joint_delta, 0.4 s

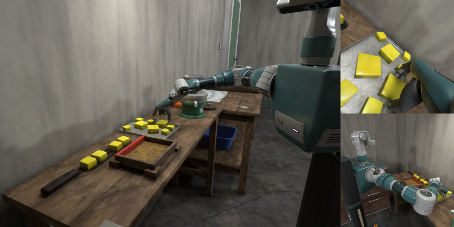R joints 114 97 -124 103 -121 51 -137, 460 -521 33, 1 -1 -100, 90 -43 1, 55, tips 15 8 125, 24 78 126, 6 78 126, -10 40 63, -22 39 57. Torso joints 603. Base. Camera 479 551 418, -6 -95 -30, -100 6 0

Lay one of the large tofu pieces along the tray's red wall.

R517498569528530588484485t500505500i499498500m500498500r500501498l501501498 B500500500
